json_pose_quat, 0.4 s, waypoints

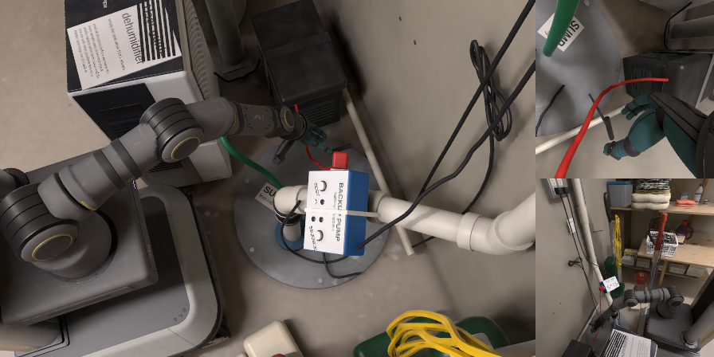R 611 150 241, 64 -47 -61, 1 80 -60, 54, tips 13 6 105, 18 73 105, 3 73 105. Camera 414 -348 1455, 3 35 -94, 95 -30 -9
{"arm": {"position": [0.611, 0.150, 0.241], "rotation": [0.323, -0.104, 0.891, -0.300], "gripper": 0.054, "thumb": [0.013, 0.006, 0.105], "index": [0.018, 0.073, 0.105], "middle": [0.003, 0.073, 0.105]}}

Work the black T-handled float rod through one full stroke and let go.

{"arm": {"position": [0.591, 0.156, 0.305], "rotation": [0.321, -0.103, 0.892, -0.302], "gripper": 0.081, "thumb": [0.013, -0.011, 0.104], "index": [0.018, 0.089, 0.104], "middle": [0.003, 0.090, 0.105]}}
